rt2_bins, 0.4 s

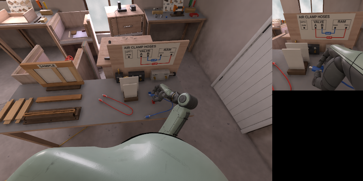R 518 132 978, -19 56 -81, 93 37 3, 3, tips 22 40 128, 24 69 131, 8 55 74, -14 53 66. Base. Head 28 53. Camera 95 35 1601, 53 28 -80, 47 -88 0

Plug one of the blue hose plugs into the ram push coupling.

0 130 128 128 128 128 127 255 128 128 128 128 128 128 128 128 128 128 128 129 128 128 128 128 128
